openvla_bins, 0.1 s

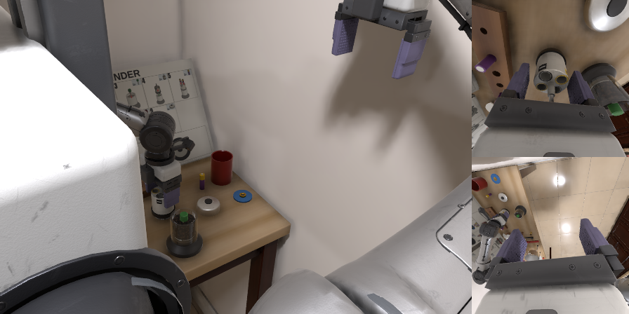R 192 -143 570, -5 83 55, 61 46 -65, 94. L -181 89 991, -5 83 55, 69 43 -59, 67. Base. Camera 692, 5 -83 -55

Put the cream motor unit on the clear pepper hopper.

128 128 128 128 128 128 255 128 128 128 128 128 128 74 128 128 128
